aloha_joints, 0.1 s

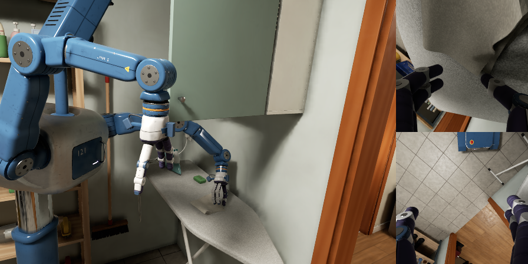R joints 162 0 80 0 -81 -90, 546 -225 1329, 0 0 -100, 0 100 0, 126, tips 0 -75 146, 12 74 147, -12 74 147. L joints 101 37 50 29 -64 -160, 606 429 924, 15 -54 -83, 34 82 -47, 56, tips 0 37 146, 12 -36 146, -12 -36 147. Torso joints 831. Camera 800 -769 1601, -26 93 -26, 96 29 7
[1.770, 0.646, 0.881, 0.503, -1.112, -2.792, 0.44, 0.000, 0.037, 0.146, 0.012, -0.036, 0.146, -0.012, -0.036, 0.147, 2.827, 0.000, 1.403, 0.000, -1.407, -1.571, 1.00, 0.000, -0.075, 0.146, 0.012, 0.074, 0.147, -0.012, 0.074, 0.147, 0.831]

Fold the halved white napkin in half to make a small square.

[1.759, 0.645, 0.875, 0.512, -1.111, -2.797, 0.44, 0.000, 0.037, 0.146, 0.012, -0.036, 0.146, -0.012, -0.036, 0.147, 2.827, 0.000, 1.403, 0.000, -1.408, -1.571, 1.00, 0.000, -0.075, 0.146, 0.012, 0.074, 0.147, -0.012, 0.074, 0.147, 0.831]
